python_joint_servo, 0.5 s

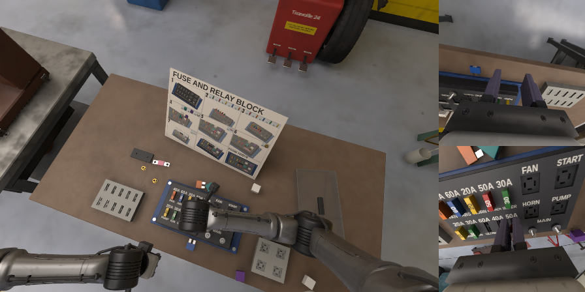R joints 15 8 -68 110 17 -107 102, 253 47 931, 1 0 -100, -50 -87 0, 8. L joints 54 53 -124 139 26 -73 -106, 172 220 944, 0 0 -100, 50 87 0, 39. Torso joints 536. Base. Head -11 69. Camera 215 -11 1660, 36 -7 -93, -20 -98 0
right.servo_j([0.258, 0.132, -1.187, 1.911, 0.296, -1.876, 1.788])
right.gripper.move(0.008)
left.servo_j([0.947, 0.928, -2.157, 2.424, 0.450, -1.278, -1.856])
left.gripper.move(0.039)
torso.move(0.536)
base.move(0.000, 0.000, 0.000)
head.move(-0.197, 1.199)

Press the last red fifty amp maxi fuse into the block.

right.servo_j([0.260, 0.140, -1.196, 1.874, 0.306, -1.831, 1.787])
right.gripper.move(0.000)
left.servo_j([0.946, 0.929, -2.157, 2.423, 0.449, -1.276, -1.854])
head.move(-0.198, 1.199)
